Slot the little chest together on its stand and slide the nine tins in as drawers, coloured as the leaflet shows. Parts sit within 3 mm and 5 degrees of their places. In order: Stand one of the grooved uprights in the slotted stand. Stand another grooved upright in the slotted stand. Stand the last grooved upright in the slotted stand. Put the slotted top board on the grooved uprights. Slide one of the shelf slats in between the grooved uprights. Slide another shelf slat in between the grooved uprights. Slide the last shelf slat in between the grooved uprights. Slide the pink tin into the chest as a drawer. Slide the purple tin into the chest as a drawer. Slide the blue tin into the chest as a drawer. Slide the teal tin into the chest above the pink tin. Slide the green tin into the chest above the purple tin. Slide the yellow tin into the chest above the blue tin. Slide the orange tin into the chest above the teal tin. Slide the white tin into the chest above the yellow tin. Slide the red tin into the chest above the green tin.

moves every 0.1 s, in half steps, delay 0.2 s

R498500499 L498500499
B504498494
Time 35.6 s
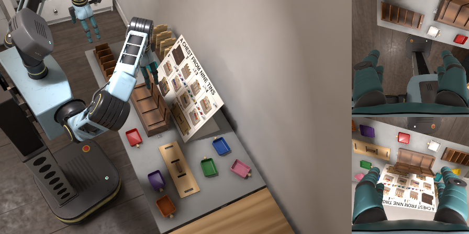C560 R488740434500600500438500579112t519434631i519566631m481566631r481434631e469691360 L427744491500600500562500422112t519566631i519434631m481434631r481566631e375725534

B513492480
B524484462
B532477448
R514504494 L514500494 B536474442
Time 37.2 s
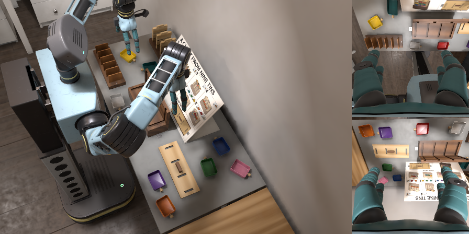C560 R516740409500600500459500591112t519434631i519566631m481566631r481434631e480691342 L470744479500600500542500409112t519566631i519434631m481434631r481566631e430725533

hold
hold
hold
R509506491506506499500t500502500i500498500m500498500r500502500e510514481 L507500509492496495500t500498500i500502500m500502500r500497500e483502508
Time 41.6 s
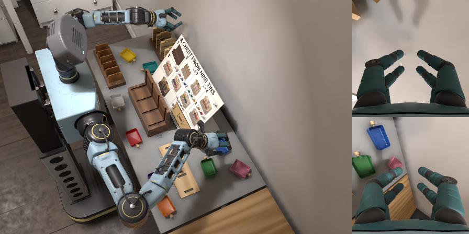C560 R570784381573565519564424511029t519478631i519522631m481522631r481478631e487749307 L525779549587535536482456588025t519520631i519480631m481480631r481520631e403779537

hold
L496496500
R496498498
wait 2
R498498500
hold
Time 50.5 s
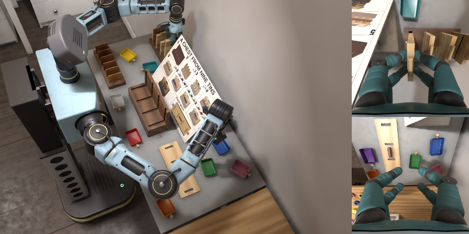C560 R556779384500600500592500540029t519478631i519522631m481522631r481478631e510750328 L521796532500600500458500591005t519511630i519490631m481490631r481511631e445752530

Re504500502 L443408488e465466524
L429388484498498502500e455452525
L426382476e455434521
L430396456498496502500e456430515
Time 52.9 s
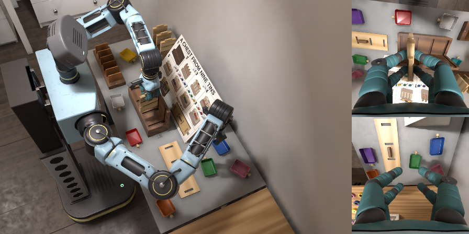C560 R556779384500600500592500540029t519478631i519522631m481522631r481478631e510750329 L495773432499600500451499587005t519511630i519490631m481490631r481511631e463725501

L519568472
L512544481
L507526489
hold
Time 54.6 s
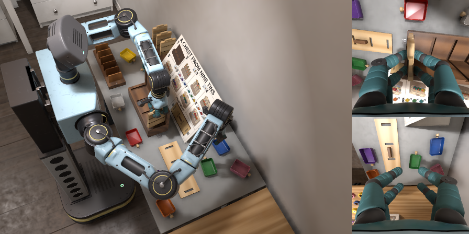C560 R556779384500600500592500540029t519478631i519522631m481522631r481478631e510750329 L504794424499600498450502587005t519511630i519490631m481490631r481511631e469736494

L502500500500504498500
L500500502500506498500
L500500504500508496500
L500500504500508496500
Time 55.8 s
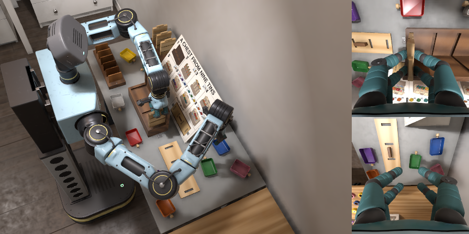C560 R556779384500600500592500540029t519478631i519522631m481522631r481478631e510750329 L505796425502600499458502591005t519511630i519490631m481490631r481511631e469737494

L498508502
hold
hold
Lt500489495i500519490m500519490r500481490
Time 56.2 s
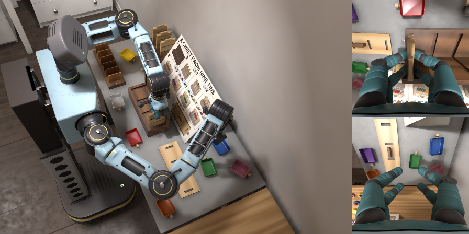C560 R556779384500600500592500540029t519478631i519522631m481522631r481478631e510750329 L505798425502600499458502591005t519511630i519490631m481490631r481511631e469738494

Lt501500500i500500501m500501500r500501500
Lt500502500i500498500m500498500r500502500
Lt500504500i500496500m500496500r500504500
Lt500507500i500492499m500492500r500507500
Lt500508501i500491500m500491500r500507500
Lt500504501i500494500m500494500r500505500
Lr500502500
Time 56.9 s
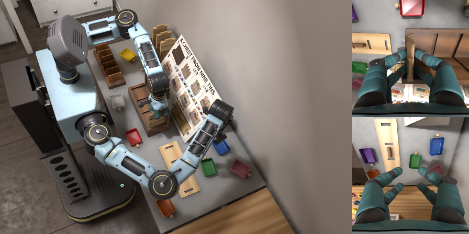C560 R556779384500600500592500540029t519478631i519522631m481522631r481478631e510750329 L505798426502600499458502591015t519516630i519485631m481485631r481516631e469738495

L498494500
L498486500
L498472500
L496460500
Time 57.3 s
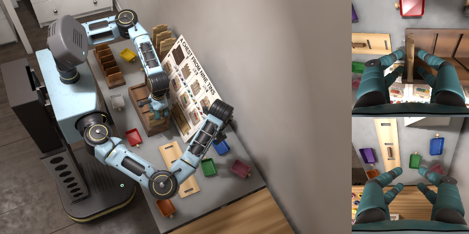C560 R556779384500600500592500540029t519478631i519522631m481522631r481478631e510750329 L505798426502600499458502591025t519520631i519479631m481479631r481520631e469738495

L497454506e496476500
L500456514
L504458537
L507454565
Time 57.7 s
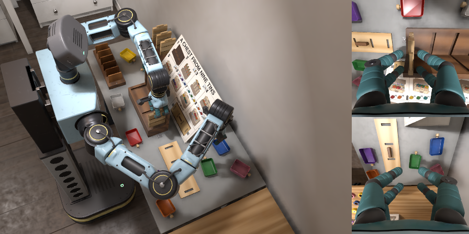C560 R556779384500600500592500540029t519478631i519522631m481522631r481478631e510750329 L505793425502600499458502591025t519520631i519479631m481479631r481520631e468736494

L505460599
L500474625
L496492644e445500599
L493504652502500502500
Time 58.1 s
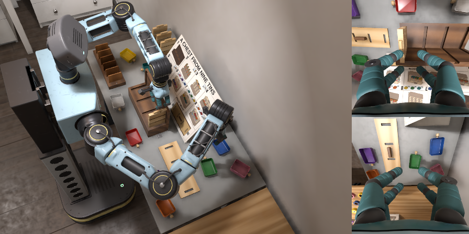C560 R556779384500600500592500540029t519478631i519522631m481522631r481478631e510750329 L506785435502600498458502591025t519520631i519479631m481479631r481520631e465733502

L491512656
L491514656
L491516656
L491516658e424520568
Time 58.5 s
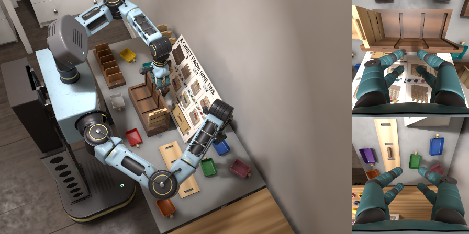C560 R556779384500600500592500540029t519478631i519522631m481522631r481478631e510750328 L505784456502600498458503591025t519520631i519479631m481479631r481520631e454734519

L491516658e425516558
L491514658e426516550
L491514658504500502500e433518541
L491516658e442518532
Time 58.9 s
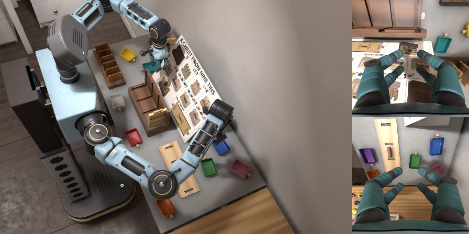C560 R556779384500600500592500540029t519478631i519522631m481522631r481478631e510750328 L503787486502600498458502591025t519520631i519479631m481479631r481520631e440738532

L497520655e453514523
L510526648
L529534640
L548544628
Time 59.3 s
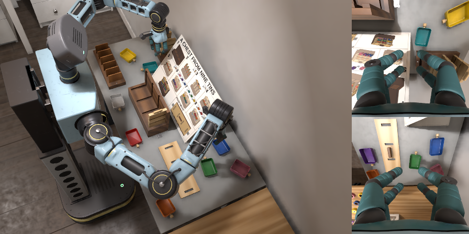C560 R556779384500600500592500540029t519478631i519522631m481522631r481478631e510750328 L502790512501600499458501591025t519520631i519479631m481479631r481520631e429741538

L556548613
L556544595
L543536569
L529522545
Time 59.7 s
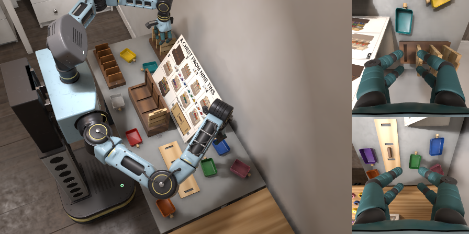C560 R556779384500600500592500540029t519478631i519522631m481522631r481478631e510750328 L508797535500600498458501591025t519520631i519479631m481479631r481520631e432744537

L515512526
hold
hold
L498502500502500500500
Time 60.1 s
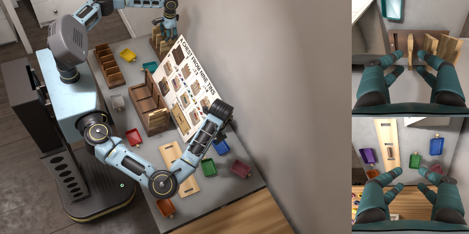C560 R556779384500600500592500540029t519478631i519522631m481522631r481478631e510750328 L514801544500600499458501591025t519520631i519479631m481479631r481520631e438746534

hold
hold
L498498500
hold
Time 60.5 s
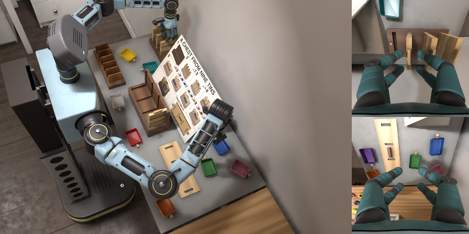C560 R556779384500600500592500540029t519478631i519522631m481522631r481478631e510750328 L515802545500600500458500591025t519520631i519479631m481479631r481520631e439746534

L498502498
L498510498
L500522496
L500532496
L500536496e509510495
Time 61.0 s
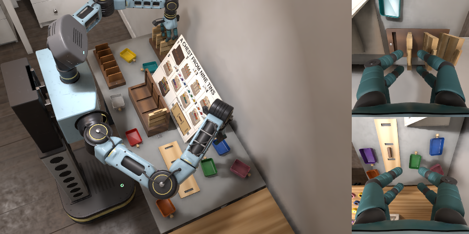C560 R556779384500600500592500540029t519478631i519522631m481522631r481478631e510750328 L515803545500600500458500591025t519520631i519479631m481479631r481520631e439746534

L498536498
L496528500t500495500i500505500m500505500r500495500
L498520500
Lt500495500i500505500m500505500
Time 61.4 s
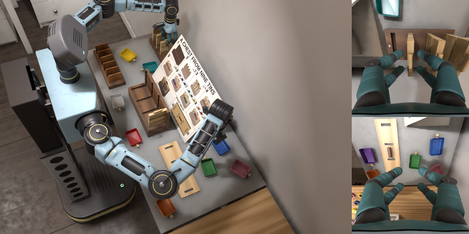C560 R556779384500600500592500540029t519478631i519522631m481522631r481478631e510750328 L515809545500600500458500591025t519520631i519479631m481479631r481520631e439748533

L498504500t500495500i500505500m500505500r500495500
Lt500495500i500505500m500505500r500495500
Lt500495500i500505500m500505500
Lt499500500i500502500m500505500r500495500
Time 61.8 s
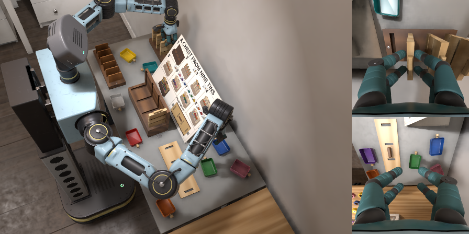C560 R556779384500600500592500540029t519478631i519522631m481522631r481478631e510750328 L515811545500600500458500591012t519513631i519485631m481485631r481514631e440749533

Lt500495498i500507497m500507497r500493497
L498498500t500486493i500521489m500521489r500480490
L498494500t500477488i500532480m500532480r500469480
L498482498t500476486i500535477m500534477r500466477
L496468498t500477487i500534478
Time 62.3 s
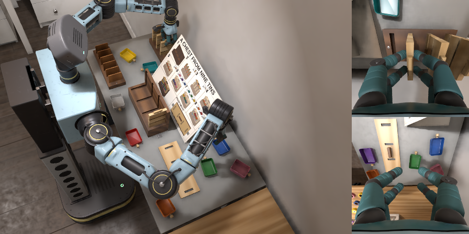C560 R556779384500600500592500540029t519478631i519522631m481522631r481478631e510750328 L515811545500600500458500591006t519511630i519488631m481489631r481511631e440749533

L496452500
L496436500
L498432500
L498440500
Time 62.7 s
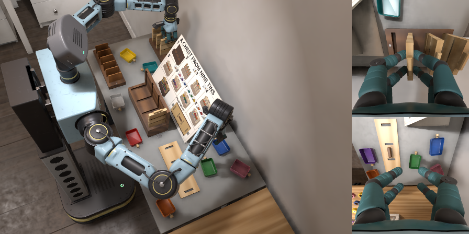C560 R556779384500600500592500540029t519478631i519522631m481522631r481478631e510750328 L515807545500600500458500591005t519510630i519488630m481489631r481511630e439748534

L498458498
L498476500
hold
hold
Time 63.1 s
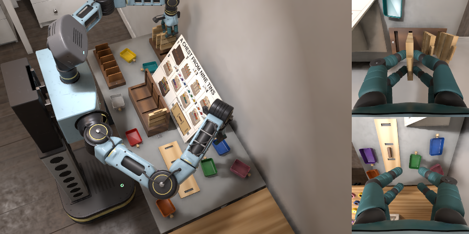C560 R556779384500600500592500540029t519478631i519522631m481522631r481478631e510750328 L515797545500600500458500591005t519510630i519488630m481489631r481511630e439744533

hold
L490488485
L481474468
L466452442e470476515
L455434419498498502500e464468514
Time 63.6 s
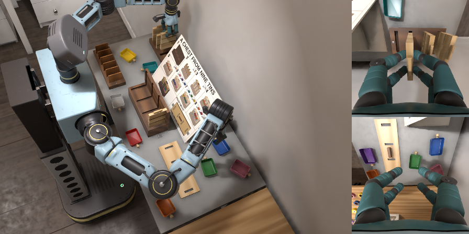C560 R556779384500600500592500540029t519478631i519522631m481522631r481478631e510750328 L515795544500600500458500591005t519510630i519488630m481489631r481511630e439744533

L444420401
L440412391498498502500
L438408387498498502500
L438408387
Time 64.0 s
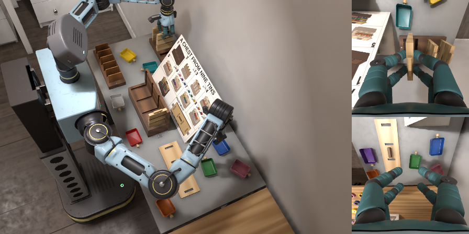C560 R556779384500600500592500540029t519478631i519522631m481522631r481478631e510750328 L509786532500600500457500590005t519510630i519488630m481489631r481511630e433739536

L438416385498498502500
L441424379498498502500e501464490
L444444371e512466485
L445464363498498504500e522468480
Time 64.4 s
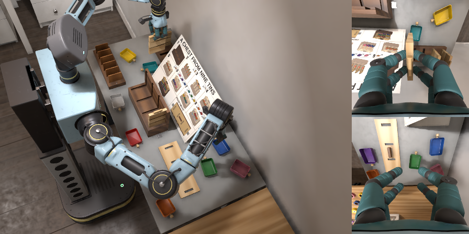C560 R556779384500600500592500540029t519478631i519522631m481522631r481478631e510750329 L500770513500600500456500590005t519510630i519488630m481489631r481511630e429734537

L448484355498496504500e533472475
L450496352e542472468
L450502350e551472459
L454506350496498502500e556472452
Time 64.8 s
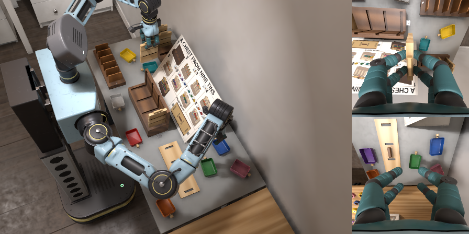C560 R556779384500600500592500540029t519478631i519522631m481522631r481478631e510750329 L492763493500600500455500589005t519510630i519488630m481489631r481511630e431728534

L463520359e562478446
L478538371496498502500e565488443
L502570392496498502500e569506443
L522594410496496500500
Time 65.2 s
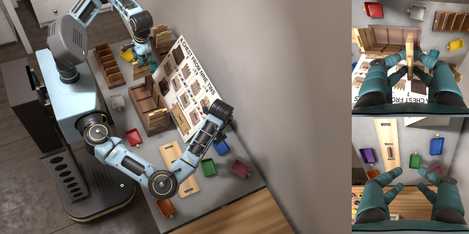C560 R556779384500600500592500540029t519478631i519522631m481522631r481478631e510750329 L485764465499600500453500589005t519510630i519488630m481489631r481511630e441723526

L536606428
L539606440
L533588453
L524568464
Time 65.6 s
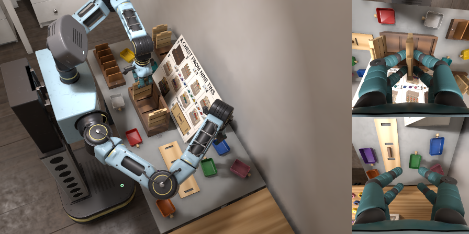C560 R556779384500600500592500540029t519478631i519522631m481522631r481478631e510750329 L488778448499600499452500588005t519510630i519488630m481489631r481510630e453725517

L515544477
L509526487
L505514494498498500500
hold
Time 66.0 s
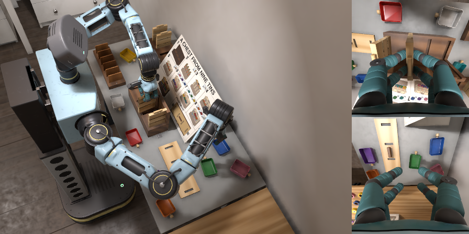C560 R556779384500600500592500540029t519478631i519522631m481522631r481478631e510750329 L493791442499600499452501588005t519510630i519488630m481489631r481510630e459731511

L498500500
L496498500500500498500t500479488m500534476
hold
hold
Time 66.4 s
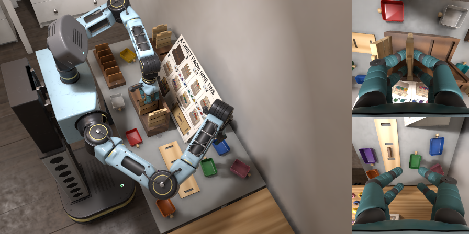C560 R556779384500600500592500540029t519478631i519522631m481522631r481478631e510750329 L494793441499600498451501587005t519510630i519488630m481489631r481510630e460732510

L502500504
L504502504500502500500
L507502507
L509502507498502500500e500498498
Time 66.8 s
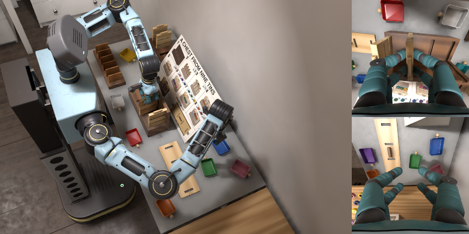C560 R556779384500600500592500540029t519478631i519522631m481522631r481478631e510750329 L494793441499600498451501587005t519510630i519488630m481489631r481511630e460732510

L508500505
L506500503
L504498500
L502498498
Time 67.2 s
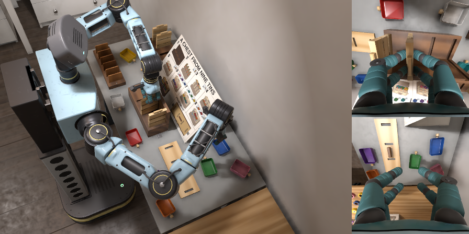C560 R556779384500600500592500540029t519478631i519522631m481522631r481478631e510750329 L496794442499600498452502588005t519510630i519488630m481489631r481511630e460732510

L502498498
L502500498500502498500
L502500500500504498500
L500500502500506498500
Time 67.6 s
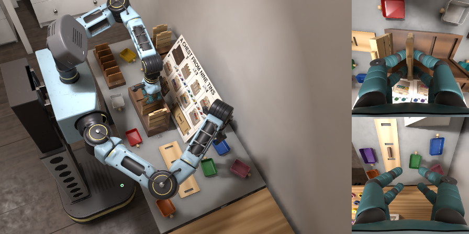C560 R556779384500600500592500540029t519478631i519522631m481522631r481478631e510750329 L496793441499600497452502588005t519510630i519488630m481489630r481511630e460732510

L500500502502508498500
L500500504502510496500
L498502504500510496500
L497502506500510498500
